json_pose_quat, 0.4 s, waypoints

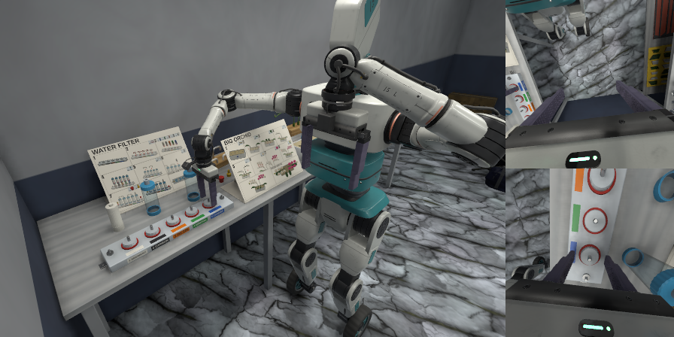R 457 -358 862, 0 0 -100, 1 -100 0, 74. L 406 170 1186, 0 0 -100, 0 100 0, 128. Base. Camera 920 483 1516, -57 -67 -48, -75 66 -2
{"right": {"position": [0.457, -0.358, 0.862], "rotation": [0.000, 1.000, 0.005, 0.001], "gripper": 0.074}, "left": {"position": [0.406, 0.170, 1.186], "rotation": [0.000, 0.000, -1.000, 0.000], "gripper": 0.128}, "base": [0.000, 0.000, 0.000]}

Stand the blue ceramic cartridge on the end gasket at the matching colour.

{"right": {"position": [0.457, -0.359, 0.954], "rotation": [0.002, 1.000, 0.005, -0.001], "gripper": 0.068}}
